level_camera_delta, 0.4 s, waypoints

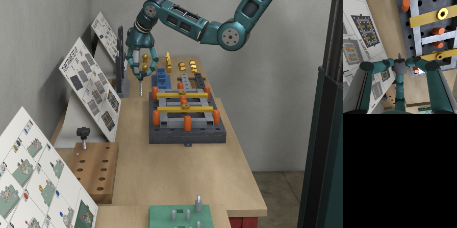R -101 453 1503, 0 100 0, 76 0 -65, 31, tips 0 -23 152, 21 12 152, -21 12 152. Base. Camera 599, 0 37 93, 100 -1 0

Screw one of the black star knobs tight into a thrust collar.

R500500500500500500485t500519491i475486485m526485484 B466500500
